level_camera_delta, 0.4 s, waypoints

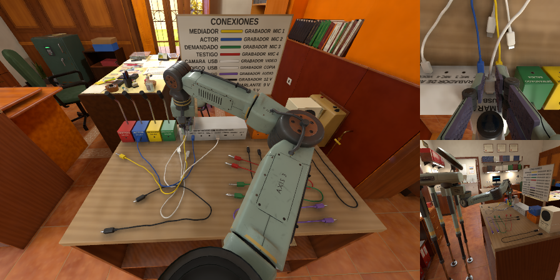R -101 396 534, -2 97 24, -100 -1 -5, 16. Base. Head 0 41. Camera 507, 0 66 75, 100 0 0

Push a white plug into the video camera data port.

R500501509501500500493 B500500500
